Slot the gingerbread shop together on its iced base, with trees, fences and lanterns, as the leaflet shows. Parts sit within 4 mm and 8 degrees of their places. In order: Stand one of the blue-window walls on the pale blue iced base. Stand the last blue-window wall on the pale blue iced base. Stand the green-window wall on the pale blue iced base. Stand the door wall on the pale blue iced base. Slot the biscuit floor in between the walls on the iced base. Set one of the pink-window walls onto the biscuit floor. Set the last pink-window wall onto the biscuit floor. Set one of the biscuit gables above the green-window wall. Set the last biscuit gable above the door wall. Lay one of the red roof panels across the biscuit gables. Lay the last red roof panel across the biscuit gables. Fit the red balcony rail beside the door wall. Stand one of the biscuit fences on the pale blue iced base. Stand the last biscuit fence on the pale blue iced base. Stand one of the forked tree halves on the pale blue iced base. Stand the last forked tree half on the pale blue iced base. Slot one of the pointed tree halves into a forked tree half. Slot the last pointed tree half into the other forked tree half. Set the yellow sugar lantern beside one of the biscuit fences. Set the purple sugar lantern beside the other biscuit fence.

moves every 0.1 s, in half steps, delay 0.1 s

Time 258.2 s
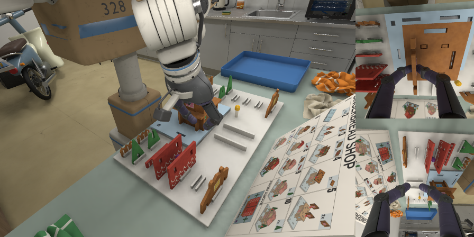C537 R511566332521594527422500562018t500482646i500517646e444494319 L508594399498600497561504579002t500509645i500491646e542503439

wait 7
Lt500484492i500526485
Lt500495498i500510496
Lt500501500i500499500
Lt500503500i500497500
Lt500505500i500495500
Lt500508500i500492500
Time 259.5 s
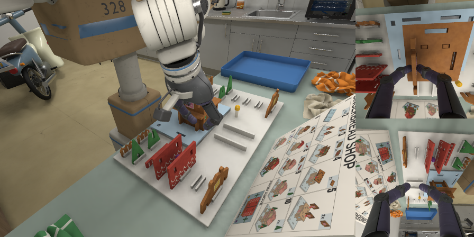C537 R511566332521594527422500562018t500482646i500517646e444494319 L508595399498600497561504579008t500512646i500488646e542503439

Lt500507500
Li500496500
hold
hold
L500490504
L500482504
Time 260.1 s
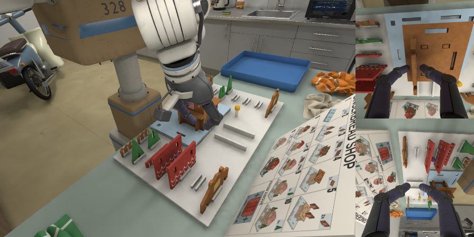C537 R511566332521594527422500562018t500482646i500517646e444494319 L508594399498600497561504579021t500519646i500482646e542503439

L500472504
L500466508500502500500e504470500
Re506504504 L504468516500508500500e508460506
L511474528500516500500e514460516
L517486544500526500500
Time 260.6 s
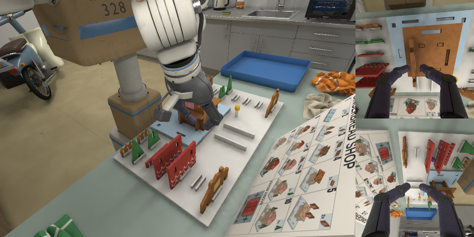C537 R511566332521594527422500562018t500482646i500517646e444495319 L509588402498600496565504576021t500519646i500482646e544495441

L522498553500532500500
L524504557502534498500
L528506559502536498500
L528506561502536498500
L528506561500536500500
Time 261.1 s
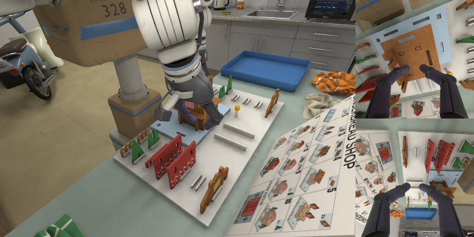C537 R511566332521594527422500562018t500482646i500517646e444495319 L516589416498600497585503552021t500519646i500482646e552493450

L526506559500536500500
L526508559500536498500
L526508561502536498500
L524508559502536498500
L520512561500536498500
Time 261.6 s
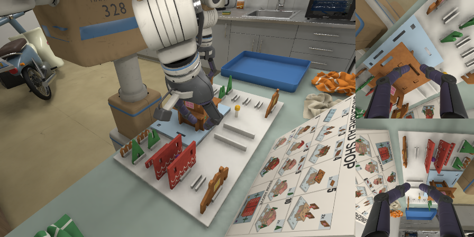C537 R511566332521594527422500562018t500482646i500517646e444495319 L523591431498600498597502523021t500519646i500482646e559494463

L518516564500536498500
L516520566502536498500
L516520566502536500500
L514520562500536500500
L516520564500536498500
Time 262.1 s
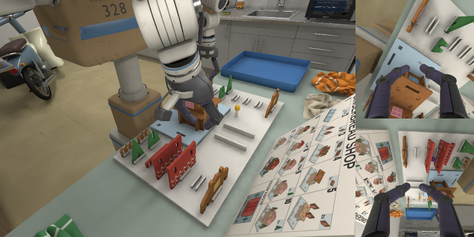C537 R511566332521594527422500562018t500482646i500517646e444495319 L528596447498600499600502490021t500519646i500482646e564498478

L516520564500536498500
L514520564500536498500
L512520566500536498500e498524574
L508522566500536498500e494532582
L504522566500536498500
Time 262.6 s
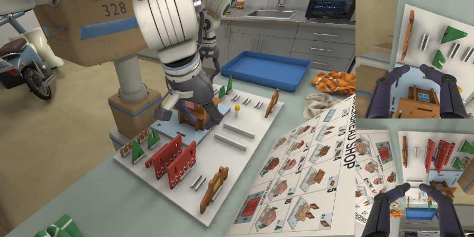C537 R511566332521594527422500562018t500482646i500517646e444495319 L532602464499600499591500459021t500519646i500482646e565504497

L500522564500536498500e484528578
L498524554500530498500e480530569
L497526542500522498500
L497528526500514498500
L498528512
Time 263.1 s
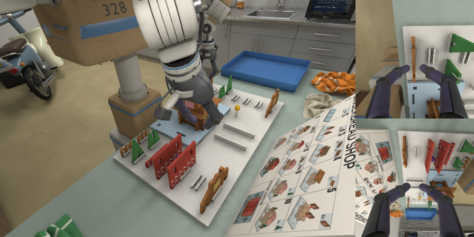C537 R511566332521594527422500562018t500482646i500517646e444495319 L532609477500600499579499439021t500519646i500482646e561510513

L498528504
L498526500
L498520498
L498512500
hold
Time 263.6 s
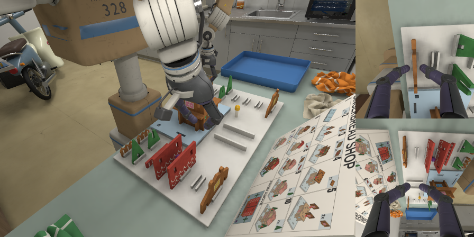C537 R511566332521594527422500562018t500482646i500517646e444495319 L532616477500600499579499439021t500519646i500482646e560514513

hold
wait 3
L496498498
L496498496
hold
hold
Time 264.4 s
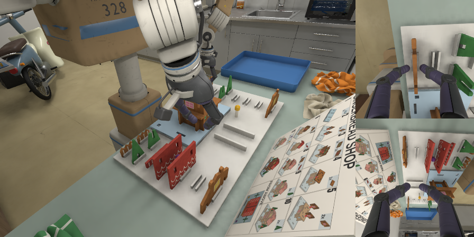C537 R511566332521594527422500562018t500482646i500517646e444495319 L532616477500600499579499439021t500519646i500482646e560514512

hold
Lt500499500i500502500
Lt500492498i500513496
Lt500498499i500504499
Lt500490497i500514495
Lt500499500i500501500
Lt500493498i500509497
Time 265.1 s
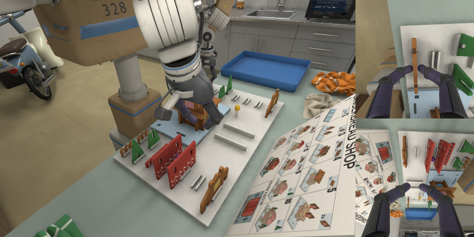C537 R511566332521594527422500562018t500482646i500517646e444495319 L532616477500600499579499439006t500513644i500491644e560514512

Lt500487494i500518491
Lt500482491i500526485
hold
Lt500482491i500526485
Li500525486
hold
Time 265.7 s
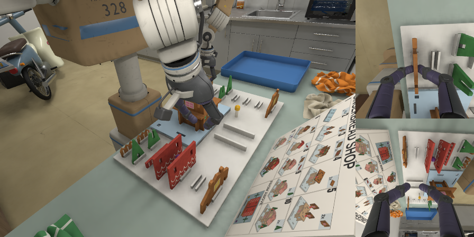C537 R511566332521594527422500562018t500482646i500517646e444495319 L532616477500600499579499439002t500511644i500493643e560514512

Lt500482491
L496496500
L496492500
L498486500
L498478500
L500470494500498500500
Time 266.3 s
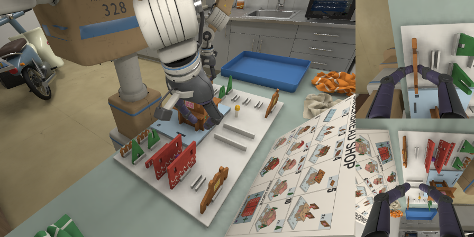C537 R511566332521594527422500562018t500482646i500517646e444495319 L532615477500600499579499439002t500511644i500492644e560513512

L506460486500492500500
L511454476502486500500
L515448468502480500500
L515448460502474500500
L507454458500470500500
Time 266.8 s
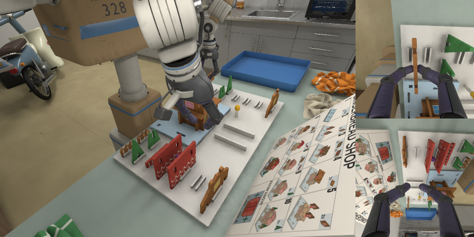C537 R511566332521594527422500562018t500482646i500517646e444495319 L535604471500600499586499448002t500511644i500492644e563506507

L501462460500468498500
L495468464502468498500
L491472462502466500500
L491472462500466500500
L493472462500466500500
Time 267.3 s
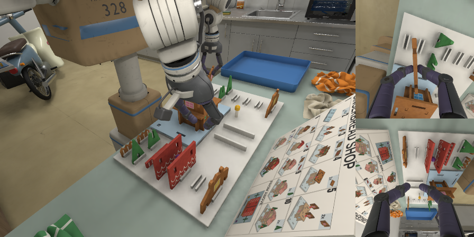C537 R511566332521594527422500562018t500482646i500517646e444495319 L535595460501600500597499475002t500511644i500492644e565502495

L493472462500466500500e501470450
L491474462500464500500e500460446
L491474462500466500500
L491476462500466500500
L489482462502466500500
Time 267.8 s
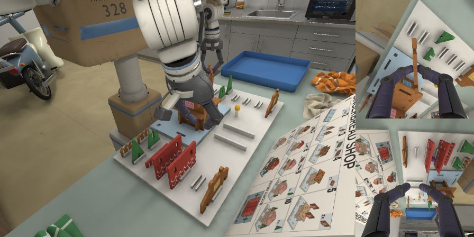C537 R511566332521594527422500562018t500482646i500517646e444495319 L533589450501600500600499506002t500511644i500492644e564494483

L487488460500466500500
L483494456500466500500
L481496455500464498500
L483496456500466498500e484490446
L483496456500466500500e483480448
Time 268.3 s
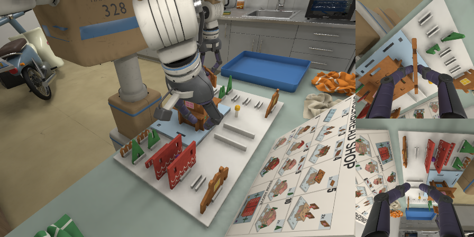C537 R511566332521594527422500562018t500482646i500517646e444495319 L529587439502600502593498536002t500511644i500492644e562493470

L483496456498466500500
L483496456498466500500
L483496458500466500500e481498459
L483496456500466500500
L485496456500466498500
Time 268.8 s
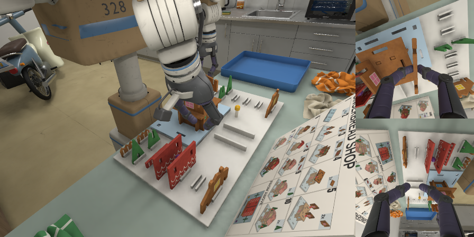C537 R511566332521594527422500562018t500482646i500517646e444494319 L525587427502600502578497563002t500511644i500492644e557491458

L487500462500470498500
L487504468498474500500
L489510480498482500500
L494514490
L496514498
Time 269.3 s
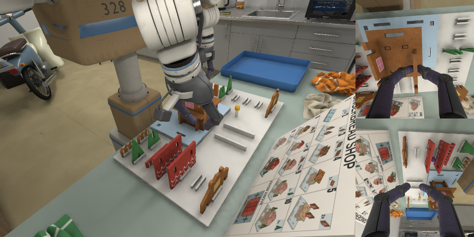C537 R511566332521594527422500562018t500482646i500517646e444494319 L523589418502600503562497578002t500511644i500492644e553494452

L498512502
hold
L500500502500498500500
hold
hold
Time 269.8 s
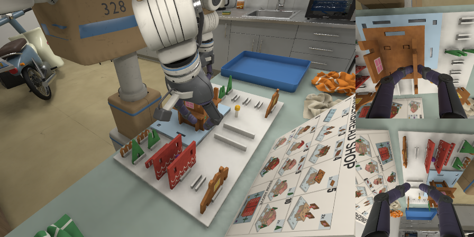C537 R511566332521594527422500562018t500482646i500517646e444494319 L523591418502600503561497579002t500511644i500492644e553495451

L498498504
hold
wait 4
L500498504
hold
hold
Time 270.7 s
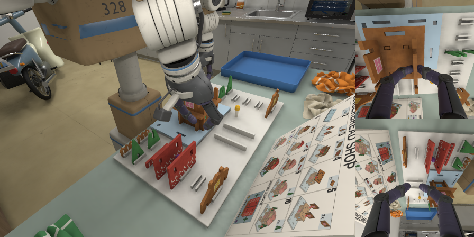C537 R511566332521594527422500562018t500482646i500517646e444494319 L523591418502600503561497579002t500511644i500492644e553495452

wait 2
L500498504
L500500504
hold
L498500504
L498498504
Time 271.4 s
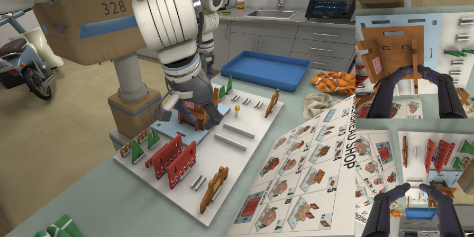C537 R511566332521594527422500562018t500482646i500517646e444494319 L523592419502600503561497579002t500511644i500492644e553496452

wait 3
L500498502
hold
hold
L498500502
L498502502
L498502502
hold
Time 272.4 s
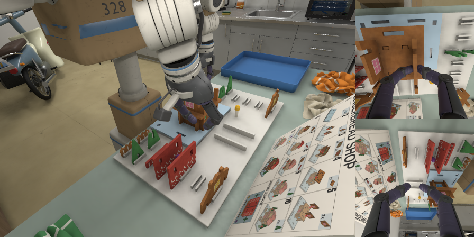C537 R511566332521594527422500562018t500482646i500517646e444494319 L523592419502600503561497579002t500511644i500492644e553496452

L500500504
L500500504
Li500526484
L498498502
hold
hold
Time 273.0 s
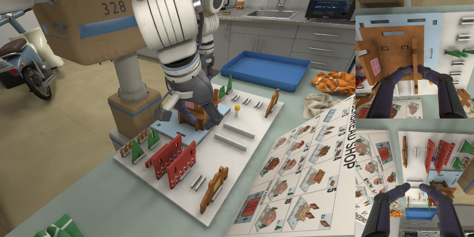C537 R511566332521594527422500562018t500482646i500517646e444494319 L523593419502600503561497579002t500511644i500492644e553496452

hold
L500498502
L500500502
L498502502
L498504502
L498504502
L500502502
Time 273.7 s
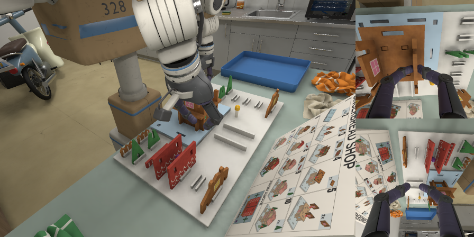C537 R511566332521594527422500562018t500482646i500517646e444494319 L523594419502600503561497579002t500511644i500493644e553497452

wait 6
Lt500486494i500520490
Lt500495498i500507497
Lt500501500i500499500
Lt500503500i500497500
Lt500503500i500497500
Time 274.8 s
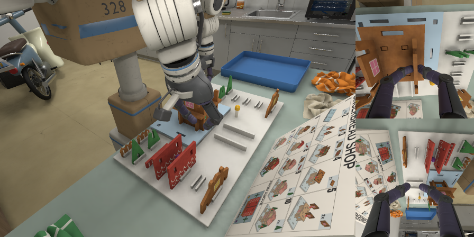C537 R511566332521594527422500562018t500482646i500517646e444494319 L523594419502600503561497579006t500513644i500491644e553497452

hold
hold
Lt500501500i500496501
Lt500503501i500495502
Li500494502
Lt500503502
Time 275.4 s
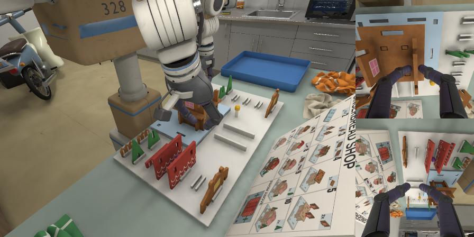C537 R511566332521594527422500562018t500482646i500517646e444494319 L523594419502600503561497579016t500517645i500485645e553498452

Lt500502501i500497501
hold
L498496504
L498490504
L498484502
L500474502
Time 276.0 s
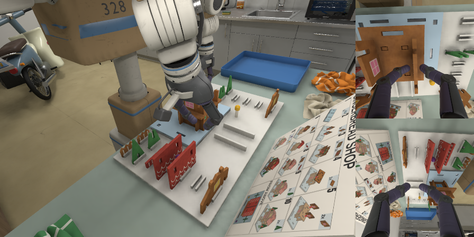C537 R511566332521594527422500562018t500482646i500517646e444494319 L523593419502600503561497579020t500519646i500482646e553497452

L502464502500502500500
L508460504500508500500
L518466505500514500500
L532474509500522500500
L544478509498528500500
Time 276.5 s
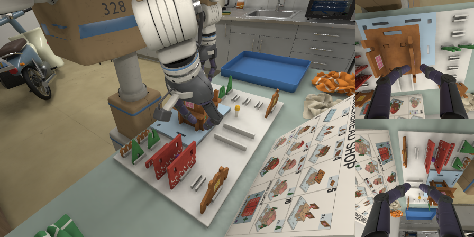C537 R511566332521594527422500562018t500482646i500517646e444494319 L527585419502600502568497573020t500519646i500482646e555490455

L550482511500532500500
L554482510500534500500e511476530
L552484511500534500500
L552482509500534500500
L552482511500536500500
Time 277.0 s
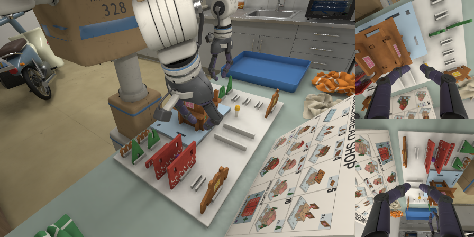C537 R511566332521594527422500562018t500482646i500517646e444495319 L541581421502600501587498550020t500519646i500482646e559485464

L552484511500536500500
L552484511500534500500
L552484511500534500500
L552482509498534500500
L552482509500536500500
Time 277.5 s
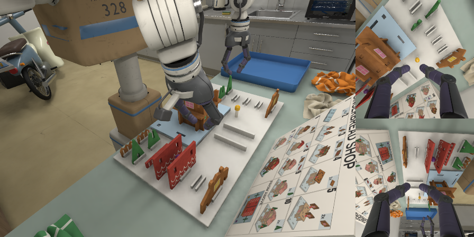C537 R511566332521594527422500562018t500482646i500517646e444495319 L555577423501600500598499521020t500519646i500482646e560482471

L552484509500536500500
L552486509500534500500
L550488509498534500500
L550490511500534498500
L552494509500534498500
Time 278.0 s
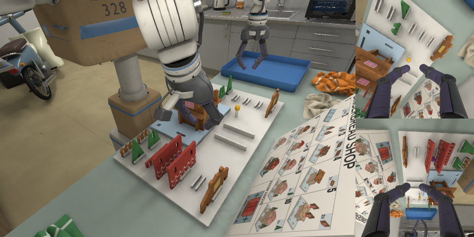C537 R511566332521594527422500562018t500482646i500517646e444495319 L569575425501600500599499489020t500519646i500482646e561479473

L552496507500536498500
L552496507498536500500
L552494507498534500500e502516490
L554494506500534498500
L552496509500534498500
